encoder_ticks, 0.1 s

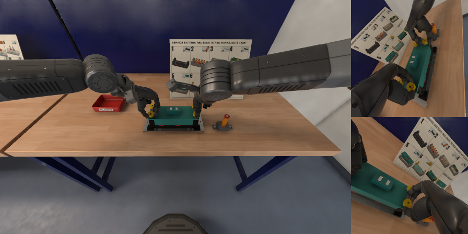R joints 135 28 -116 114 78 -70 94, 509 -85 86, -1 0 -100, 99 -12 -1, 17, tips 16 31 124, 24 64 125, 6 62 125, -9 40 58, -21 40 52. L joints 131 44 -114 110 97 -46 21, 508 101 85, 0 0 -100, -71 71 0, 17, tips 13 -30 124, 24 -61 125, 5 -62 125, -10 -41 58, -21 -40 53. Torso joints 179. Base. Head 0 36. Camera 166 1 412, 70 0 -71, 0 -100 0
3588,2372,729,3342,2934,1249,3112,17,16,31,124,24,64,125,6,62,125,-9,40,58,-21,40,52,3533,2544,750,3300,3154,1528,2289,17,13,-30,124,24,-61,125,5,-62,125,-10,-41,58,-21,-40,53,179,0,0,2048,2049,2453

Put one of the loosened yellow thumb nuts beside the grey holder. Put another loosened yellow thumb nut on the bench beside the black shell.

3562,2451,746,3354,2930,1371,2860,2,15,46,120,23,56,123,6,55,122,-9,40,57,-21,40,52,3581,2499,710,3355,2979,1464,2681,2,18,-50,117,22,-50,122,6,-54,121,-10,-42,57,-21,-41,52,179,0,0,2048,2049,2453
